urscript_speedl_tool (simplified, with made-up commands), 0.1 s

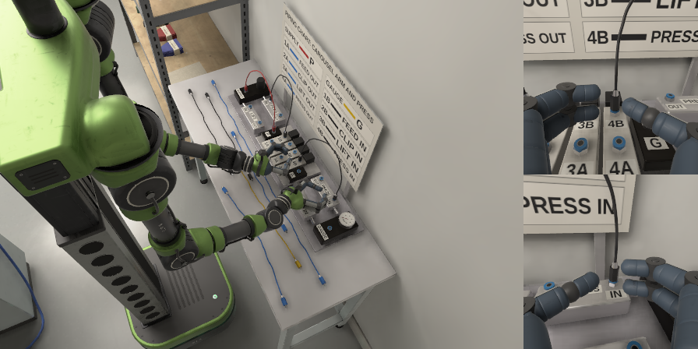R 223 1208 701, 96 12 24, 26 -14 -96, 22, tips 0 -20 130, 12 18 130, -12 19 130. L 110 1209 864, 93 2 38, 37 10 -92, 21, tips 0 20 129, 12 -18 131, -12 -18 131. Base. Camera 2105, 0 84 54, 100 0 0

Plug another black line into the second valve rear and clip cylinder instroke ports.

right: speedl(in_tool([-0.001, -0.046, -0.099, 0.32, -0.33, -0.57]), a=5)
right: rq_move(212)
right: set_thumb([0.000, 0.000, 0.000])
right: set_index([0.000, 0.000, 0.000])
right: set_middle([0.000, 0.000, 0.000])
left: speedl(in_tool([0.001, -0.107, -0.080, -0.29, 0.27, 0.22]), a=5)
left: rq_move(211)
left: set_thumb([0.000, 0.000, 0.000])
left: set_index([0.000, 0.000, 0.000])
left: set_middle([0.000, 0.000, 0.000])
set_base([0.000, 0.000, 0.00])
